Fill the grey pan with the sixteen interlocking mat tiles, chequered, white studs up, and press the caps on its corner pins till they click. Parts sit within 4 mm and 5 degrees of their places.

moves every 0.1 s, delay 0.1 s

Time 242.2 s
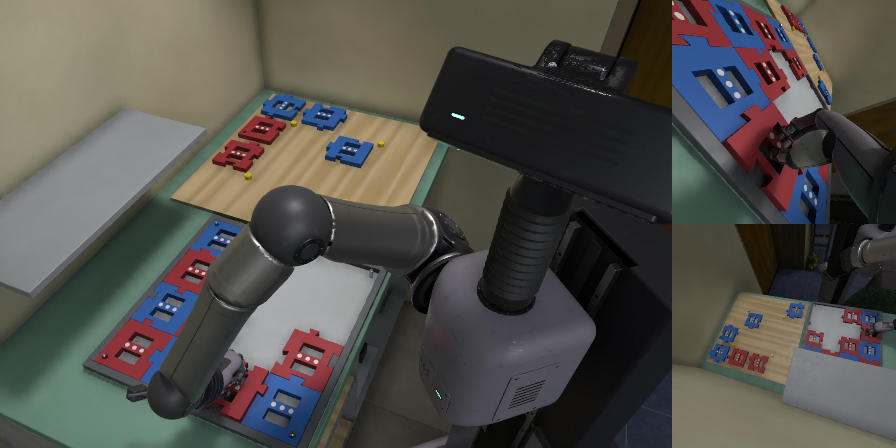C544 R453699359508600504530494595011t512532605i518557607m503555607r492534554e486599352

R499506500501500500500
R499507500502500500500
R499508500
R499509500503500500500
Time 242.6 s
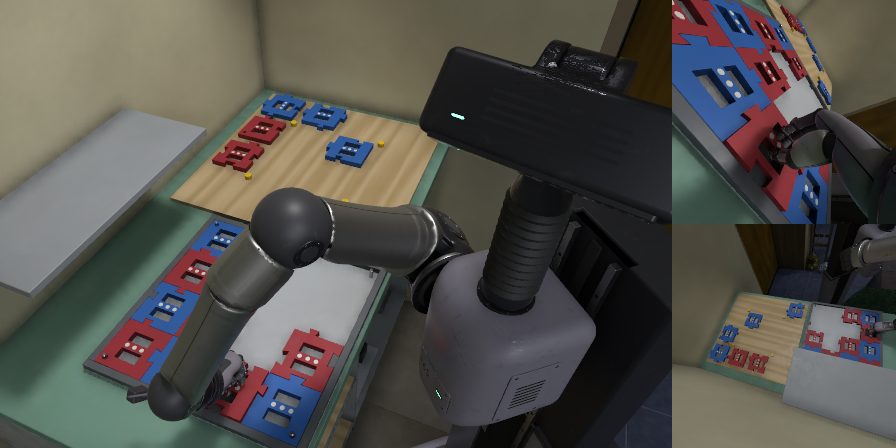C544 R453700359508600505530493595011t512532605i518557607m503555607r492534554e486600351

R499509500
R499509499502500500500
R499510499
R499510500
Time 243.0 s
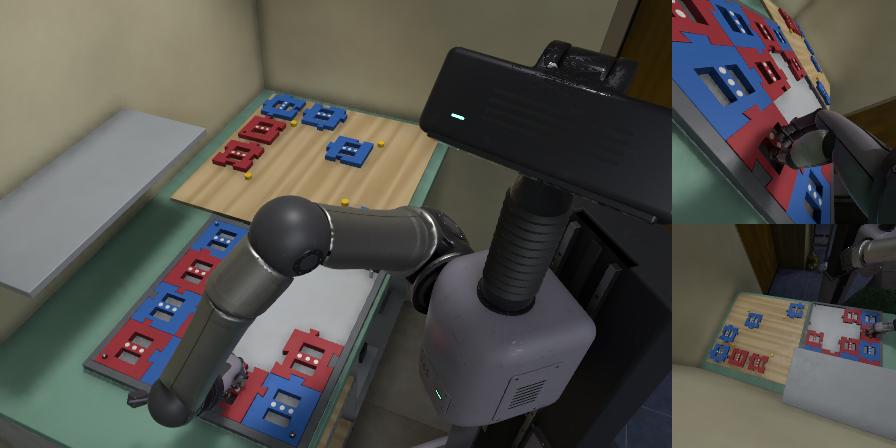C544 R453701359508599508530490595011t512532605i518557607m503555607r492534554e485602349

hold
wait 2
Rt501492501i500504500m500504500
Rt502487501i500506500m500506500
Rt503487500i500507500m500507500
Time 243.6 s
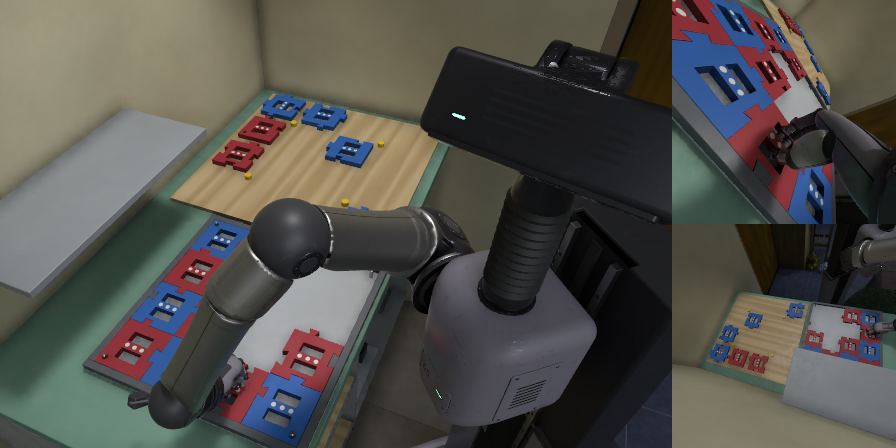C544 R453701359508599508530490595013t512531605i518558606m503556607r492534554e485602349

R499507500t503484500i500502500m500502500
Rt503483502i500498500m500500501
Rt503485503i500496500m499499502
R498506499t503488503m499498501
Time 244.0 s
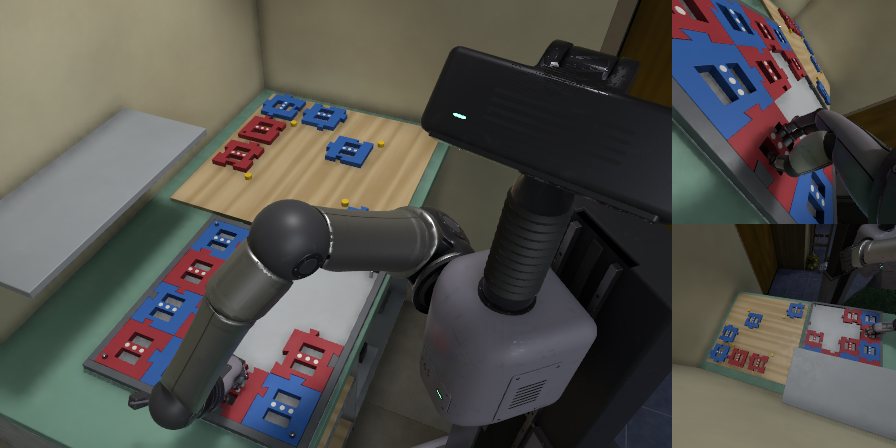C544 R453702359508599508530490595021t513526604i518561607m503557607r492534554e485602349

Rm499499502
Rt502488502m500500501
Rm500501500
Rt501488502m501501498
Rt500488502
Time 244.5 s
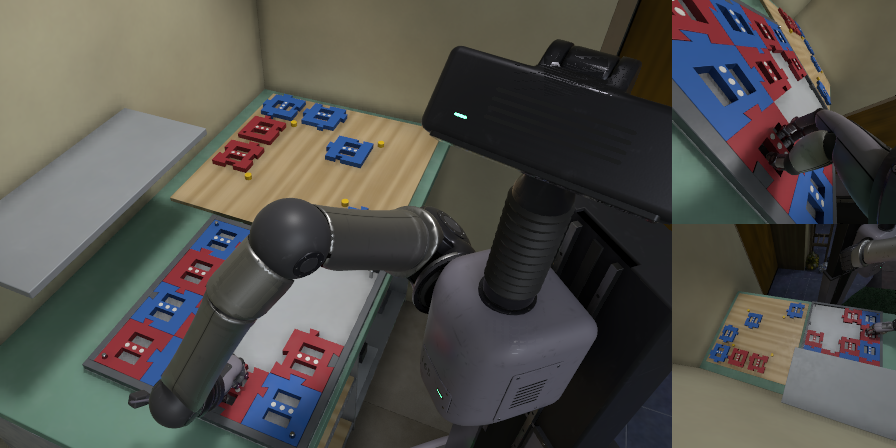C544 R453702359507599508530490595019t512526605i518559607m502557608r492534554e485602349

hold
Rt500488502m500501500
R499505498t500488502
R499498498e498492502
R499489498e498483502
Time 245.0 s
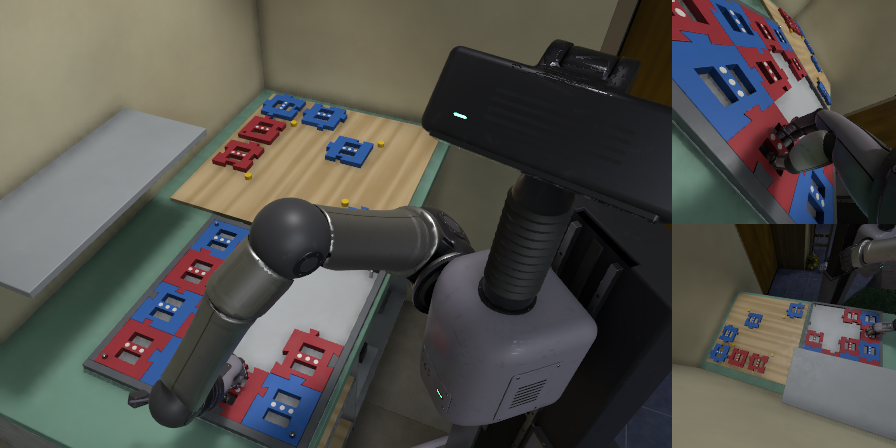C544 R453701359507599507530491595021t512525605i518559607m503557607r492534554e485602349

R499478499t499489501e499473502
R499471499t499490501e502468501
R499471499t498491500e502468501
R499477500t500495501m500501500e500472500
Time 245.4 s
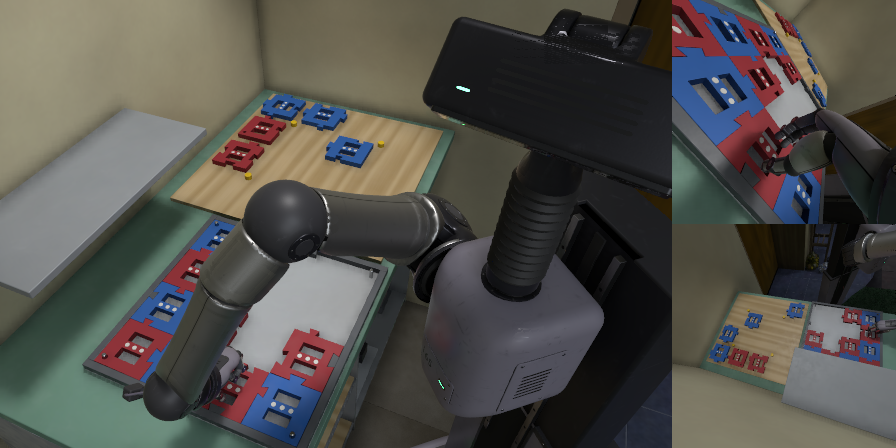C544 R453693359508599508530490595032t511514607i518559607m503558607r492534554e485593350

R499487501i500501499m500502499
R499499501t502499500
hold
Rm500501499
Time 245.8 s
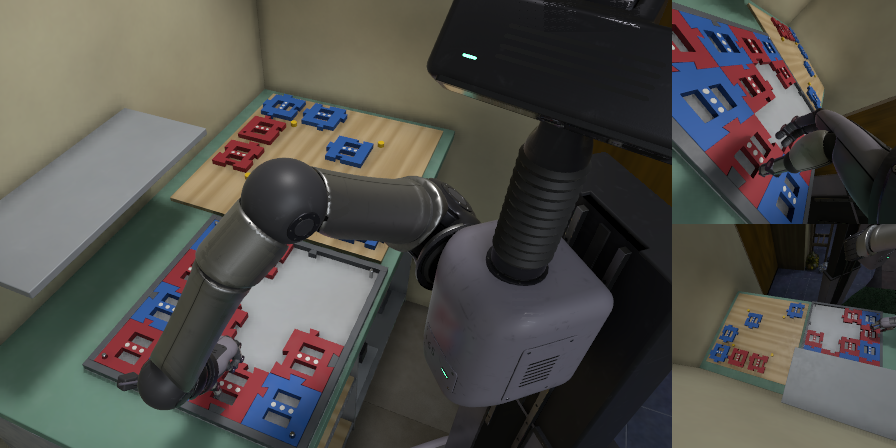C544 R453688359508599508530490595036t512511607i518560606m503559606r492534554e485589350

hold
hold
R500505509
R501505519
R504506532
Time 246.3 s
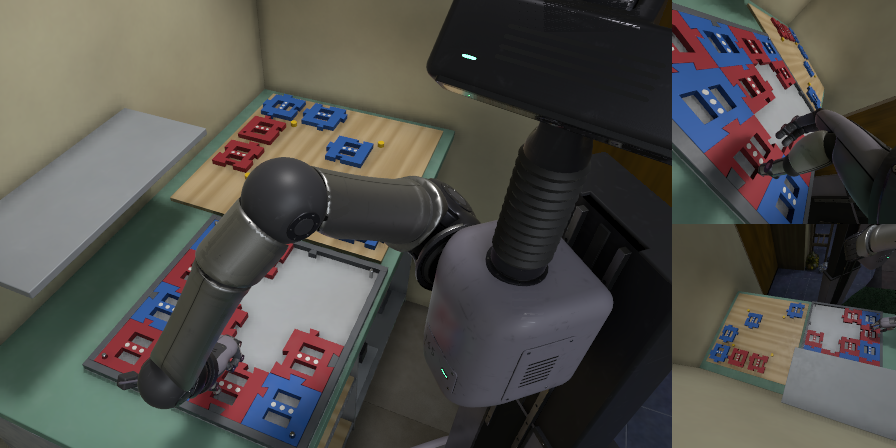C544 R453688361508599508530490595037t512511607i518560606m503560605r492534554e485588351

R506507542
R510507552501501499500e497490519
R513507558
R516508561
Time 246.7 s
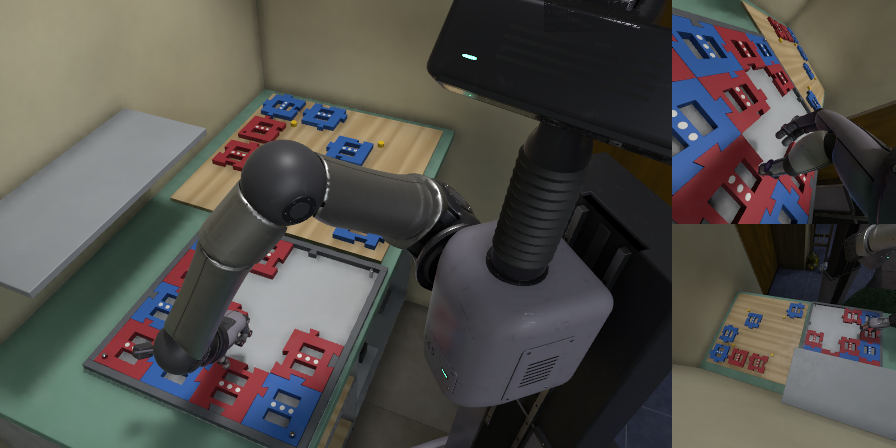C544 R456689376508599508530490595037t512511607i518560606m503560605r492534554e484585356

R518508560
R519508559
R520507558e497494519
R522507559
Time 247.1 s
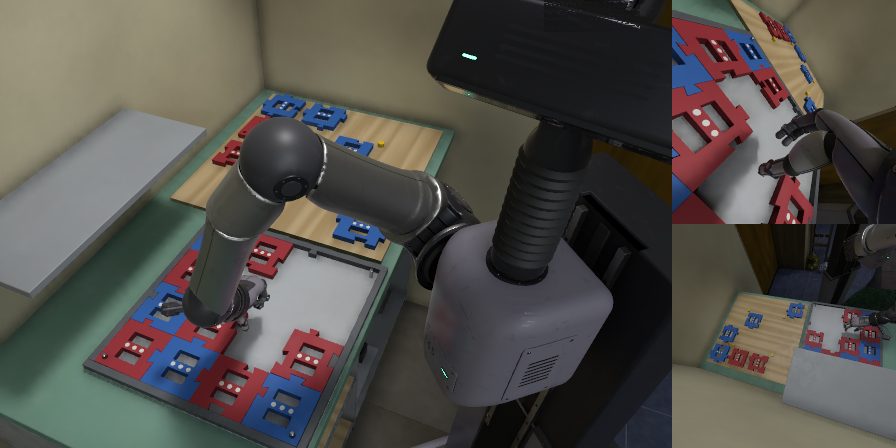C544 R462690395508599508530490595037t512511607i518560606m503560605r492534554e483582362

R524507559
R528508558
R532507556501500499500
R534505553e493505509
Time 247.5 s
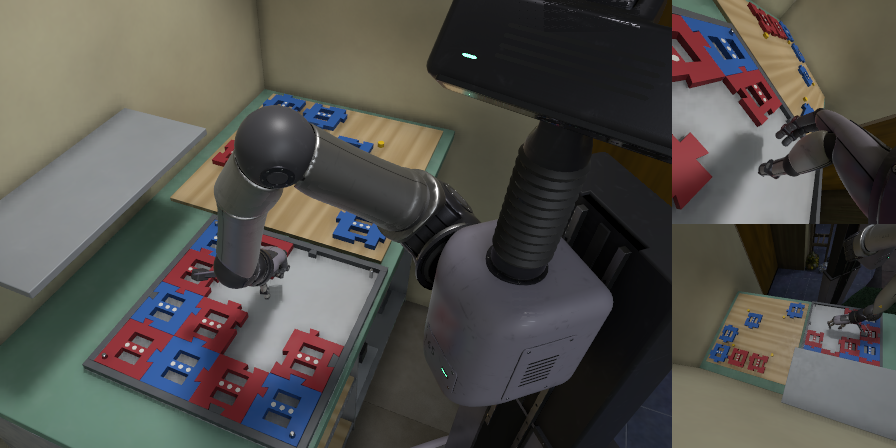C544 R471692414509599508530490595037t512511607i518560606m503560605r492534554e481583366

R535505551501501499500
R538504550
R541503549
R543501548
